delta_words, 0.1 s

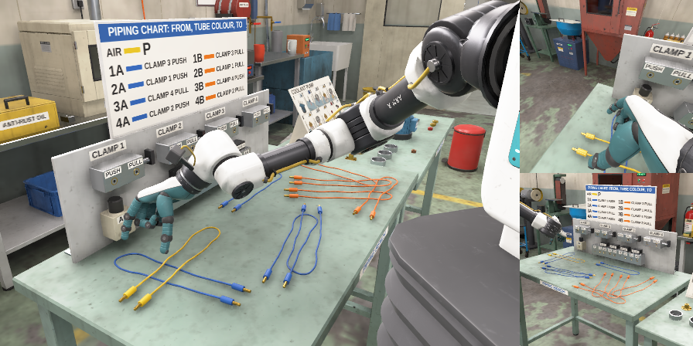R -222 419 670, -24 87 -44, -88 0 47, 59, tips 15 -4 124, 16 96 125, 6 44 74, -10 40 66, -21 39 60. Base. Camera 528, 0 38 92, 100 -1 0

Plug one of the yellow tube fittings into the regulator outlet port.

R left 8 down 23 near 8 close 15t500512500i500487500m500500501r500500501l500499501 B500500500
